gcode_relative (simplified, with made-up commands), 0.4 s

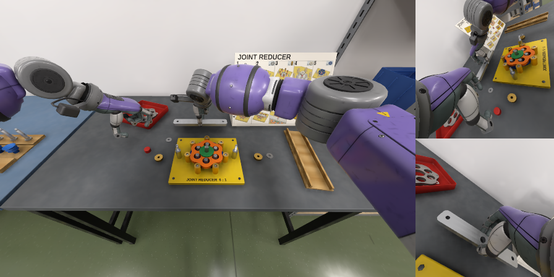R 658 31 52, 0 -1 -100, 100 0 0, 28, tips 15 24 124, 24 67 126, 6 67 125, -10 41 59. L 514 227 117, 0 1 -100, -70 71 0, 35, tips 15 -13 111, 15 -81 112, 6 -43 74, -10 -40 66. Base. Head 0 45. Camera 182 0 417, 71 0 -71, 0 -100 0

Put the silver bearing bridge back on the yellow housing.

T1 G91 G1 X-1.0 Y-0.2 Z2.5 A0.0 B0.0 C0.0 S13.5
T1 M100 (ring) 0.0 1.3 -1.4
T2 G91 G1 X0.0 Y0.0 Z0.0 A0.0 B0.0 C0.0 S34.8
